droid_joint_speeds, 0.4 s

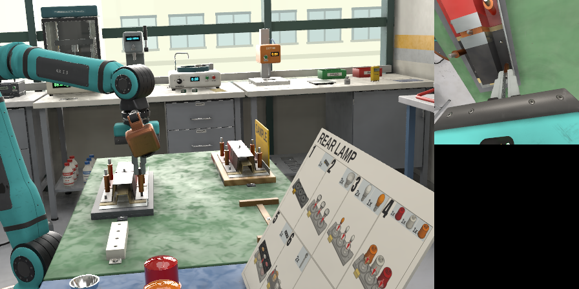R joints 15 -22 120 0 81 58, 421 -96 96, 0 0 -100, 96 29 0, 7. Camera 869 -1365 442, -18 96 -21, 98 18 -4

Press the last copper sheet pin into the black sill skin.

[0.01, 0.00, 0.02, 0.00, -0.02, -0.01, 1.00]
